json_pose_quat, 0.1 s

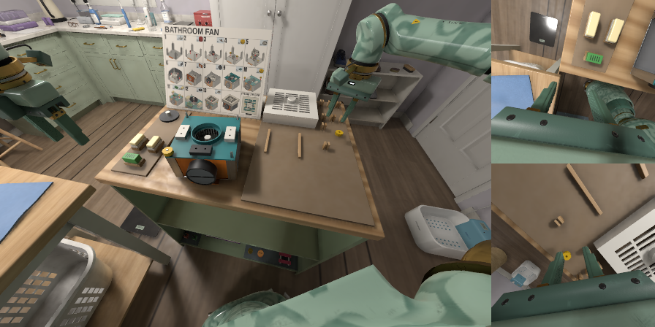R 534 -432 963, 0 1 -100, 84 55 0, 36. L 578 282 1014, 0 0 -100, -47 -88 0, 60. Base. Head -17 50. Camera 186 -22 1262, 61 -19 -77, -29 -96 0
{"right": {"position": [0.534, -0.432, 0.963], "rotation": [0.001, -0.476, -0.880, -0.003], "gripper": 0.036}, "left": {"position": [0.578, 0.282, 1.014], "rotation": [0.002, 0.970, -0.241, 0.001], "gripper": 0.060}, "base": [0.000, 0.000, 0.000], "head": [-0.296, 0.874]}

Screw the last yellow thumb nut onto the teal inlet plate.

{"right": {"position": [0.533, -0.455, 0.954], "rotation": [0.001, -0.400, -0.916, 0.000]}}
